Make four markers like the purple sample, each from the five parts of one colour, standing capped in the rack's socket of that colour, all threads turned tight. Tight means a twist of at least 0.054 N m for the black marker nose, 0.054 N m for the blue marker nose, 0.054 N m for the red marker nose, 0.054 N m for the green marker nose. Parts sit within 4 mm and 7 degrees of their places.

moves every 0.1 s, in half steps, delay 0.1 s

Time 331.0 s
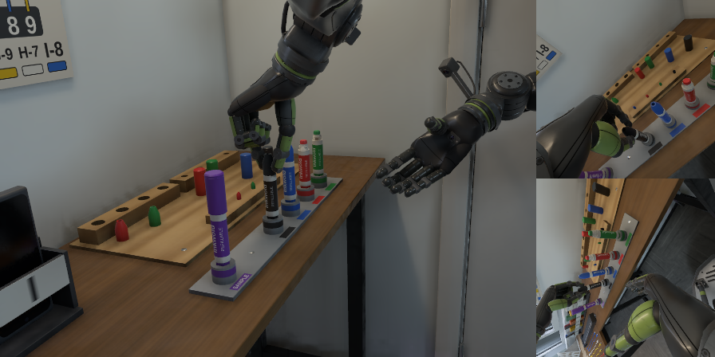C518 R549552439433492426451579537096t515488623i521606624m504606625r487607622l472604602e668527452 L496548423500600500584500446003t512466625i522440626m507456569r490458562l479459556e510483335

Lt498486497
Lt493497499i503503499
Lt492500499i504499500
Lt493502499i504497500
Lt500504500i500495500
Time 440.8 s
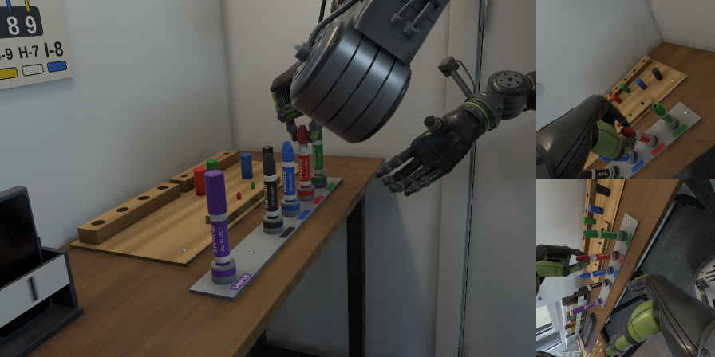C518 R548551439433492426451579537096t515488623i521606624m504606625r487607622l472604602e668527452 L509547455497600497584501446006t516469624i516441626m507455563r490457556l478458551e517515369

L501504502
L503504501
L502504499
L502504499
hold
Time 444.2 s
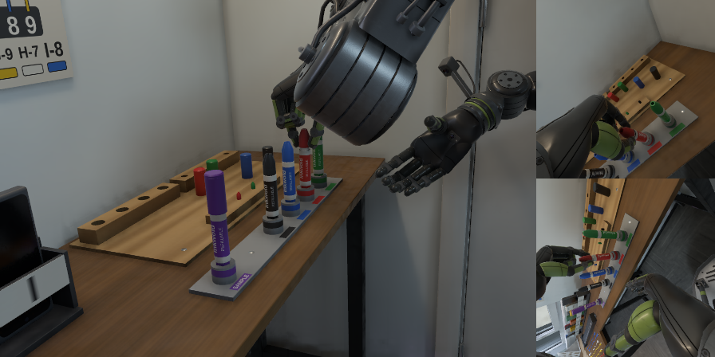C518 R548551439433492426451579537096t515488623i521606624m504606625r487607622l472604602e668527452 L510549455500600499584500446006t515469624i516441625m506456570r490460562l479460556e517515368

hold
Lm500500497r500499497l500499498
hold
hold
Lm500500497r500499498l500499498
hold
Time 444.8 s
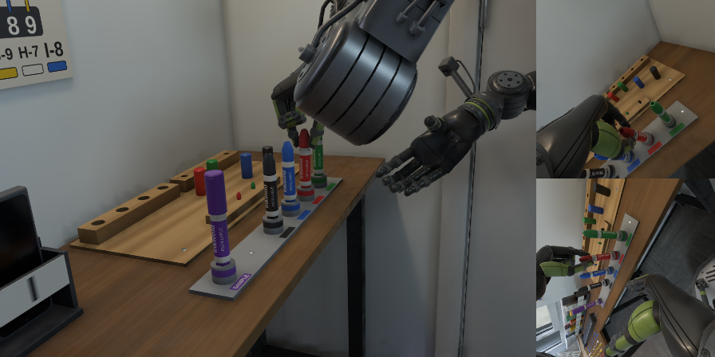C518 R548551439433492426451579537096t515488623i521606624m504606625r487607622l472604602e668527452 L510549455500600499584500446006t515469624i516441625m506456566r490459558l479459553e517515368

hold
Lt502491498m500499498r499499499
hold
hold
Lt500496499i501504499m500501502r500501501l500500501
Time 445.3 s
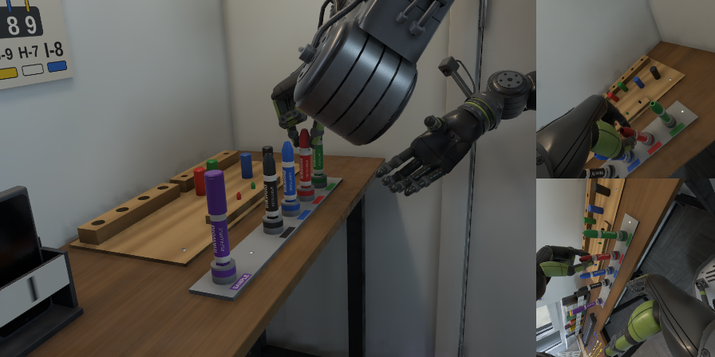C518 R548551439433492426451579537096t515488623i521606624m504606625r487607622l472604602e668527452 L510549455500600499584500446006t516469625i516441625m507455562r490458556l478458551e517515368

Lt499504500i500496500m500501503r501501502l500501502
Lt500505500i500495500m500501504r501501503
Ll501501502
Lt501502500i499498500m500500502r500500502
Lm500500502r500500502l501500502
Lt501499500i500501500
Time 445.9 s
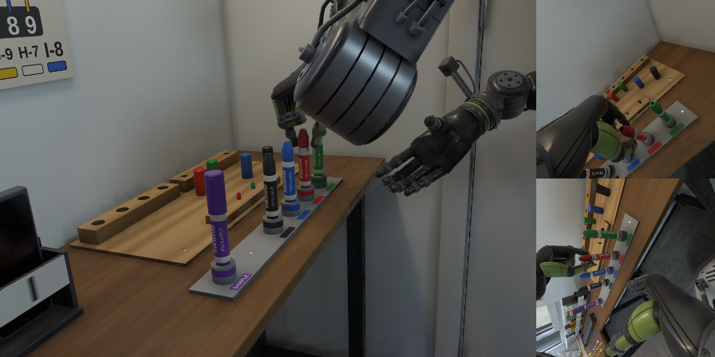C518 R548551439433492426451579537096t515488623i521606624m504606625r487607622l472604602e668527452 L510549455500600499584500446013t516474625i515436625m507456567r491459560l479460554e517515368

Lt501495499i501505499
Lt500489498i501511498m500500501r500500501
Lt500487498i501513498l500500501
Lt498489498i502511498m500500501
Lt498490498i502511497r500500501
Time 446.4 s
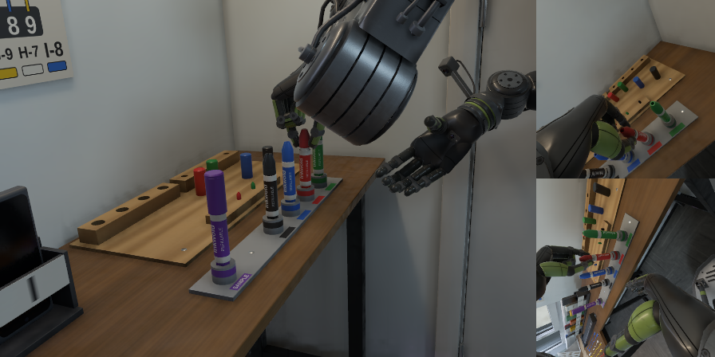C518 R548551439433492426451579537096t515488623i521606624m504606625r487607622l472604602e668527452 L510549455500600499584500446006t516469624i516441626m507456569r491459562l479460556e517515368

Lt497490497i503511496m500500501
Lt497489497i503511496
Lt497488497i504511496
Lt498487498i503512497
Lt499487498i503512497
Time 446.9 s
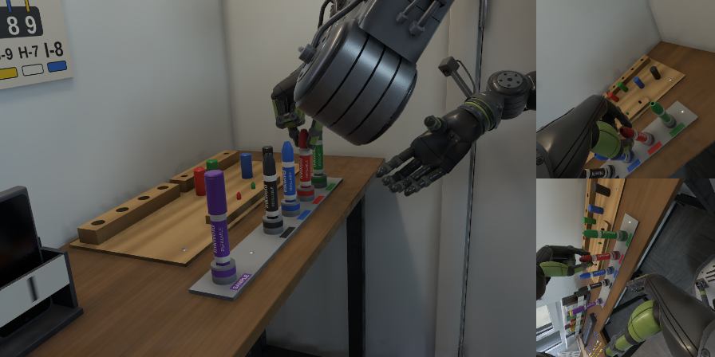C518 R548551439433492426451579537096t515488623i521606624m504606625r487607622l472604602e668527452 L510549455500600499584500446004t510468624i520442626m507456570r491459562l479460556e517515368

Lt500487498i501513496
Lt502487498
Lt498499500i503502499
Lt496502500i504499500
Lt496503500i504498500
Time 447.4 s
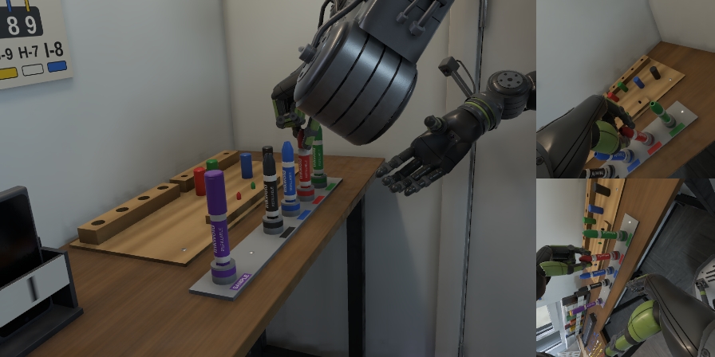C518 R548551439433492426451579537096t515488623i521606624m504606625r487607622l472604602e668527452 L510549455500600499584500446000t503465624i527445625m507456570r491459562l479460556e517515368

Lt500505500i500495500
Lt507507500i494493500
Lt513507500i489493500
Lt513505500i489496500m500500501
Lt508499500i493502500
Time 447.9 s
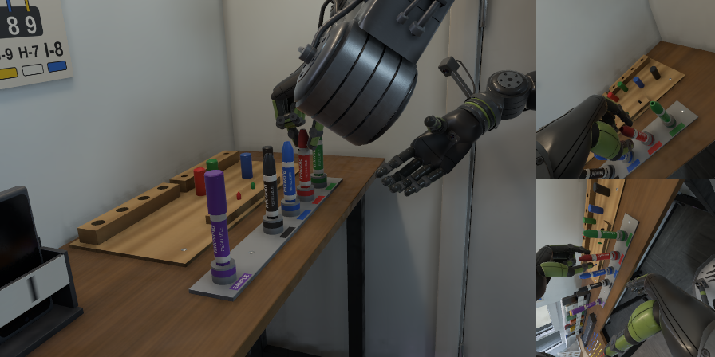C518 R548551439433492426451579537096t515488623i521606624m504606625r487607622l472604602e668527452 L510549455500600499584500446012t513473624i518436626m507456570r491459562l479460556e517515368

Lt504493499i498508499
Lt501488498i501513498
Lt498489498i501512497
hold
Lt497489497i502510496
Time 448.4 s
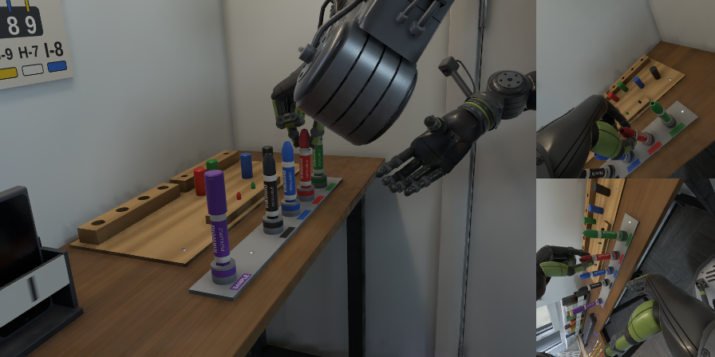C518 R548551439433492426451579537096t515488623i521606624m504606625r487607622l472604602e668527452 L510549455500600499584500446006t515469625i516441626m507456571r491459562l479460556e517515368

Li503511496
Lt497488497i504511496
Lt498487498i504512497
Li504512497
Lt500487498i503513497
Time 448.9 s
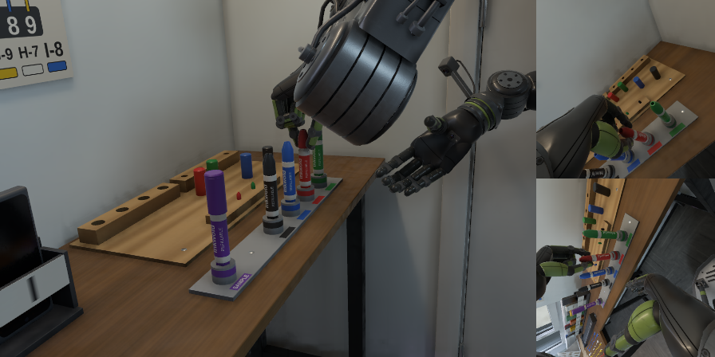C518 R548551439433492426451579537096t515488623i521606624m504606625r487607622l472604602e668527452 L510549455500600499584500446003t509467625i521442626m507456571r491459562l479460556e517515368

Lt501487498i501512496
Lt497498500i502502499
Lt496501500i503499499
Lt496503500i504498500
Lt498504500i501497500
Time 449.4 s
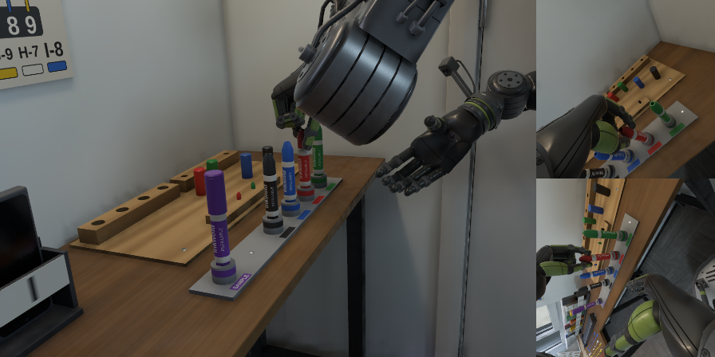C518 R548551439433492426451579537096t515488623i521606624m504606625r487607622l472604602e668527452 L510549455500600499584500446000t502465625i528444625m507456571r491459562l479460556e517515368

Lt504506500i496494500
Lt511507500i490493500
Lt514506500i488494500
Lt510502500i491499500
Lt505495499i496505499
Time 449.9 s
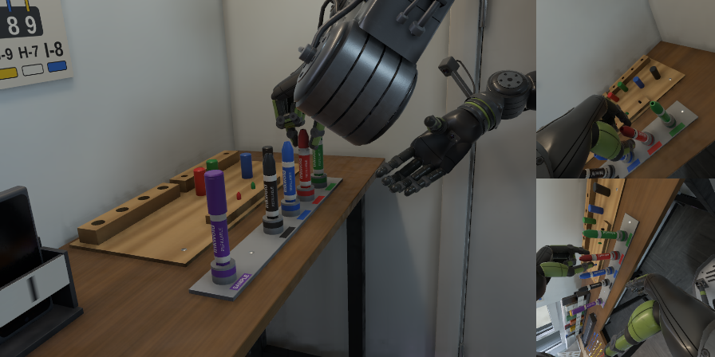C518 R548551439433492426451579537096t515488623i521606624m504606625r487607622l472604602e668527452 L510549455500600499584500446012t514473625i518436625m507456571r491459562l479460556e517515368

Lt501489498i500511498
Lt501487497i502513497
Lt498490498
Li502511497
Lt497489498i503511497
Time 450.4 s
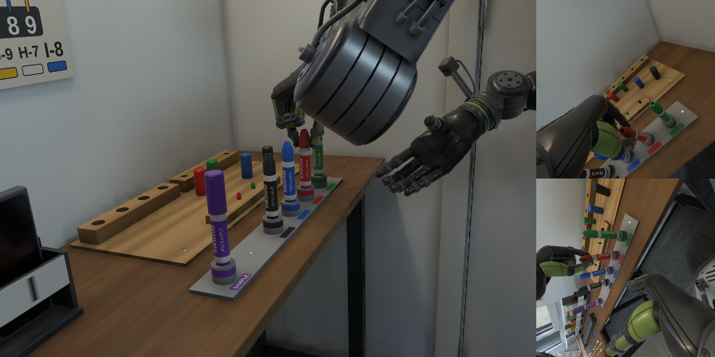C518 R548551439433492426451579537096t515488623i521606624m504606625r487607622l472604602e668527452 L510549455500600499584500446006t515469624i516441625m507456571r491459562l479460556e517515368

Lt497488497
Lt497488497i504512496
Lt498487497i504512496
Lt499487498i503513496
Lt501487498
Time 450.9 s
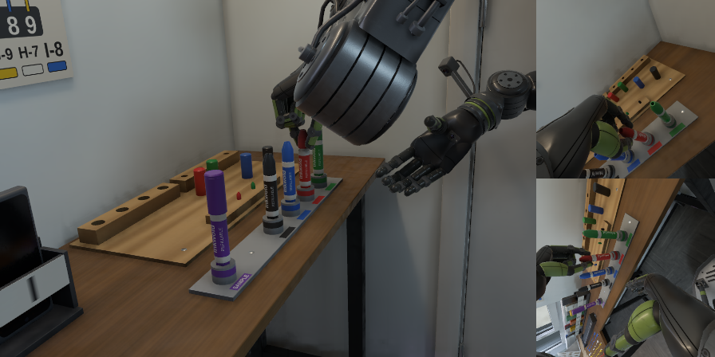C518 R548551439433492426451579537096t515488623i521606624m504606625r487607622l472604602e668527452 L510549455500600499584500446002t508467624i523443626m507456571r491459562l479460556e517515368

Li499512497
Lt497499500i503501500
Lt495502500i504499500
L501500502t496503500i503497499
Lt501505500i499495500
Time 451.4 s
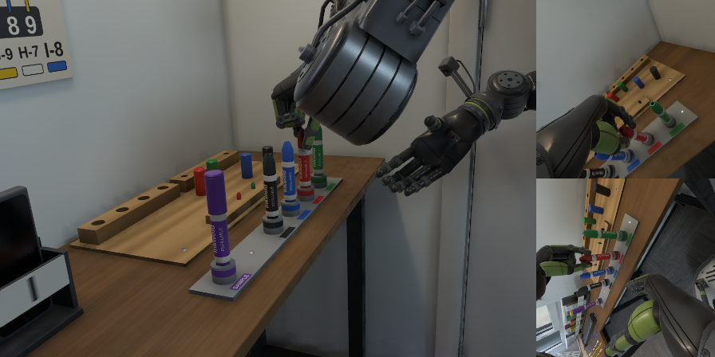C518 R548551439433492426451579537096t515488623i521606624m504606625r487607622l472604602e668527452 L510549455500600499584500446001t502466624i528444625m507456571r491459562l479460556e517515368

Lt508507500i493493500
Lt513507500i488494500
Lt512504500i489497500
Lt507498499i494502499
Lt503491499i499509499
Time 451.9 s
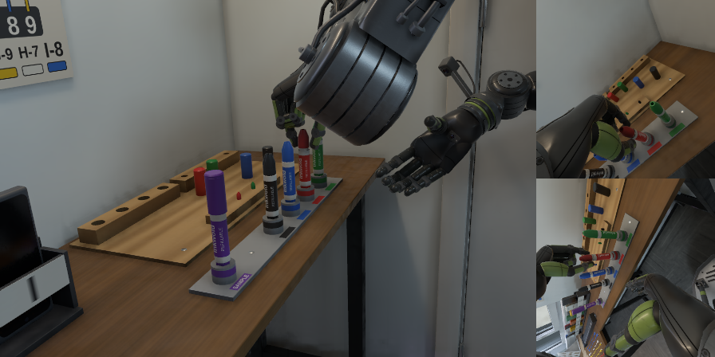C518 R548551439433492426451579537096t515488623i521606624m504606625r487607622l472604602e668527452 L510549455500600499584500446012t515473624i516437625m507456571r491459562l479460556e517515368

Lt501487498i501513498
Lt498489498i502512498
Li502511497
Lt498490497i503511496
Lt498489497i503511496
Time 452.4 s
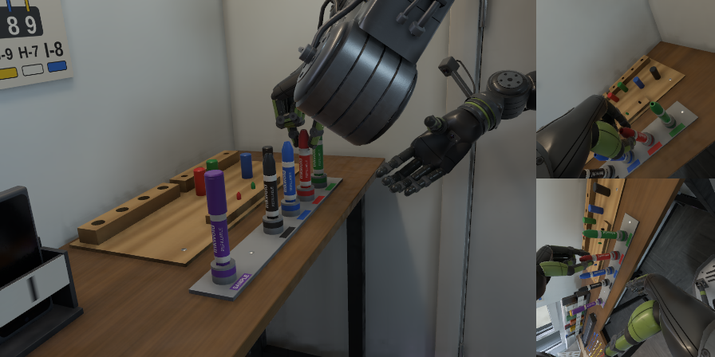C518 R548551439433492426451579537096t515488623i521606624m504606625r487607622l472604602e668527452 L510549455500600499584500446006t514469625i516441626m507456571r491459562l479460556e517515368

Lt498488497i504511496
Lt498487497
Lt499487498i503512497
Lt500487498
Lt501487498i501512496
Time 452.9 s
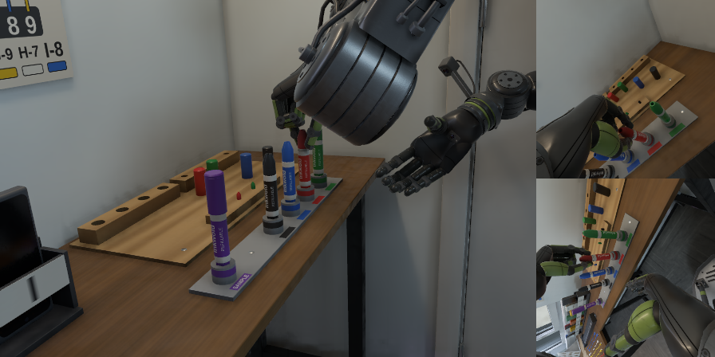C518 R548551439433492426451579537096t515488623i521606624m504606625r487607622l472604602e668527452 L510549455500600499584500446000t507466624i524444626m507456571r491459562l479460556e517515368

Lt497498500i503502499
Lt496501500i504499499
Lt496503500i504497500
Lt499504500i500496500
Lt505507500i495494500
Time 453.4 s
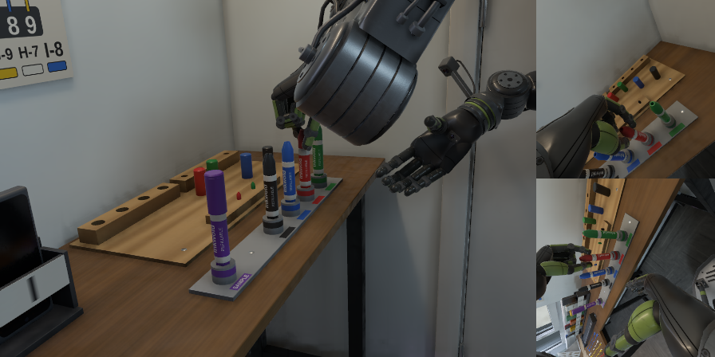C518 R548551439433492426451579537096t515488623i521606624m504606625r487607622l472604602e668527452 L510549455500600499584500446001t502466624i529444625m507456571r491459562l479460556e517515368

Lt511507500i489493500
Lt513506500i488495500
Lt509501500i492500500
Lt505494499i498507499
Lt502488498i501512498
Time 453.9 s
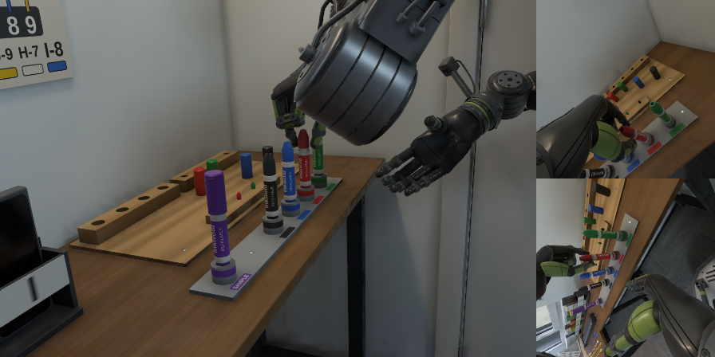C518 R548551439433492426451579537096t515488623i521606624m504606625r487607622l472604602e668527452 L510549455500600499584500446011t515473624i516437625m507456571r491459562l479460556e517515368

Lt501487498i502512498
Lt498490498
Lt497490498i502511497
Lt497489497i502511496
Lt497489497i503512496
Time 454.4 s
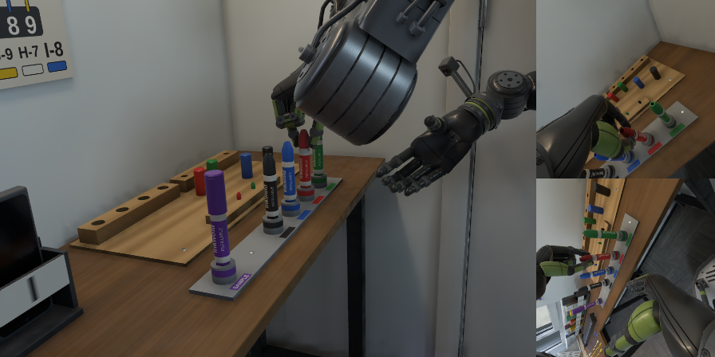C518 R548551439433492426451579537096t515488623i521606624m504606625r487607622l472604602e668527452 L510549455500600499584500446006t514469625i517441626m507456571r491459562l479460556e517515368

Lt498488497i504512496
Lt498487498
Lt499487498i502512496
Lt501487498i501512496
hold
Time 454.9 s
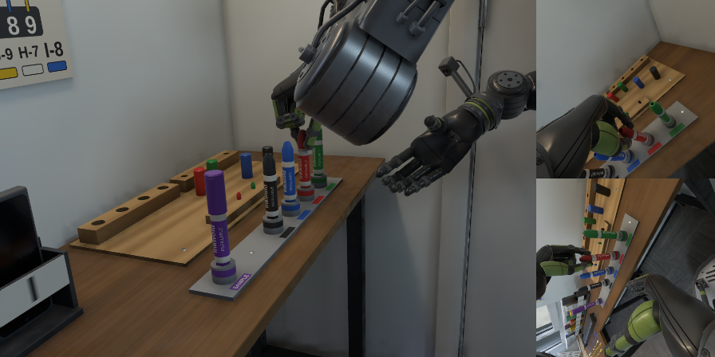C518 R548551439433492426451579537096t515488623i521606624m504606625r487607622l472604602e668527452 L510549455500600499584500446000t506465624i524444625m507456571r491459562l479460556e517515368

Lt497500500i504500500
Lt495503500i504498500
Lt497504500i503496500
Lt502506500i497494500
Lt509507500i491493500
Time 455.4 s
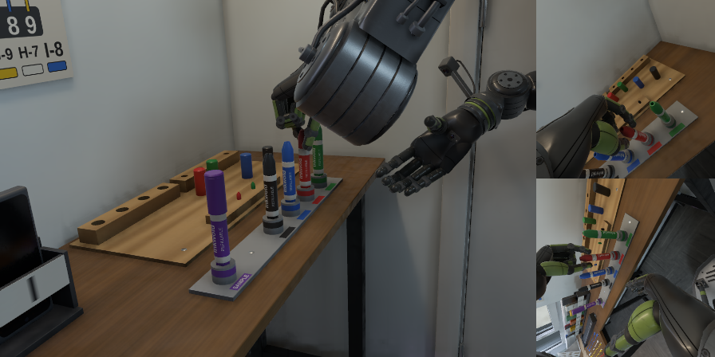C518 R548551439433492426451579537096t515488623i521606624m504606625r487607622l472604602e668527452 L510549455500600499584500446003t501467624i529443625m507456571r491459562l479460556e517515368

Lt513506500i487494500
Lt511503500i490498500
Lt507497499i496504499
Lt503490498i500510498
Lt501487498i502513498
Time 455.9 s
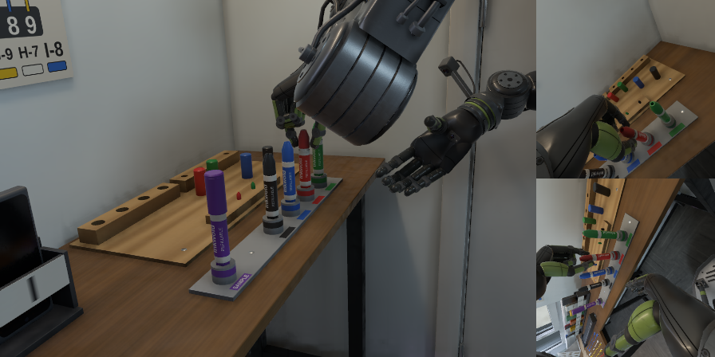C518 R548551439433492426451579537096t515488623i521606624m504606625r487607622l472604602e668527452 L510549455500600499584500446009t516471624i516439625m507456571r491459562l479460556e517515368

Lt498489498i502511498
Li502511497
Lt497490497i502511496
Lt498489497i503511496
Lt497488497i504511496
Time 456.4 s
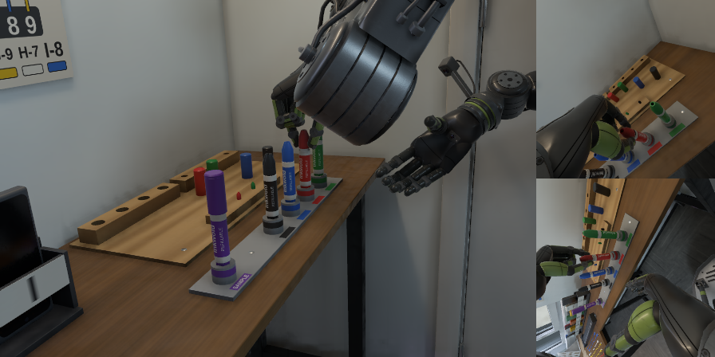C518 R548551439433492426451579537096t515488623i521606624m504606625r487607622l472604602e668527452 L510549455500600499584500446005t514469624i517441626m507456571r491459562l479460556e517515368

Lt498487498i504512497
Lt499487498i503512497
Lt500487499i501512497
Li499512496
Lt497499500i502501500
